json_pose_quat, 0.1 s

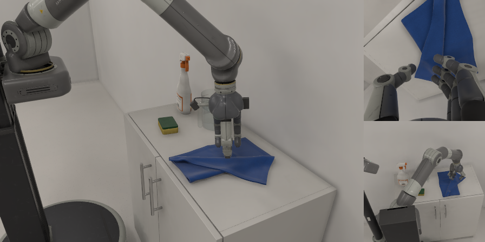R 545 -486 103, 7 -9 -99, 58 82 -4, 40, tips 0 -33 176, 30 30 178, 0 31 178, -30 31 178. Camera 81 -1112 573, 39 80 -45, 90 -44 0
{"arm": {"position": [0.545, -0.486, 0.103], "rotation": [0.045, 0.301, 0.952, -0.033], "gripper": 0.040, "thumb": [0.000, -0.033, 0.176], "index": [0.030, 0.030, 0.178], "middle": [0.000, 0.031, 0.178], "ring": [-0.030, 0.031, 0.178]}}

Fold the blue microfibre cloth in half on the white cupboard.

{"arm": {"position": [0.574, -0.515, 0.095], "rotation": [0.055, 0.351, 0.935, -0.013], "thumb": [0.000, -0.032, 0.176], "middle": [0.000, 0.030, 0.178]}}
